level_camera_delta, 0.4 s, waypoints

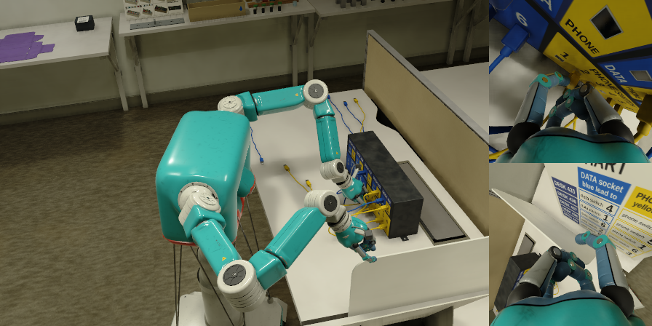R 277 990 951, 64 77 -10, -76 64 11, 0, tips 0 17 96, 19 0 123, 0 -16 69, -18 0 123. L 381 1258 1476, 62 78 5, 78 -62 8, 0, tips 0 -18 96, 10 0 120, 0 16 68, -13 0 121. Base. Camera 2014, -4 58 81, 100 7 0

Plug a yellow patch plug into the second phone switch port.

R501500500t500506490i500500500m500500507r500500500 L512501503500500500500t500494489i488500493m500500509r514500492 B500500500
